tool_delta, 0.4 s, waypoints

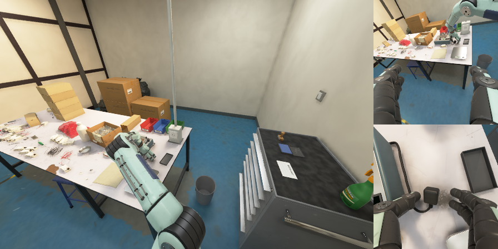R -328 812 793, 22 94 27, 77 0 -64, 68, tips 0 -47 176, 15 43 178, -15 43 178. L -493 431 28, -16 49 86, 98 21 6, 152, tips 0 92 177, 15 -91 178, -15 -91 178. Camera 853, 0 53 85, 100 0 0

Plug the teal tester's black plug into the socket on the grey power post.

R499500477500500500498t500502500i500501500m500500500 L500500500
